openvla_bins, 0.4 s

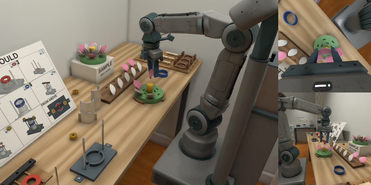R 63 -92 1165, 8 81 58, 41 50 -76, 44. Camera 649, 6 -85 -52

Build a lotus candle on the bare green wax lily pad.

141 135 118 124 178 157 94
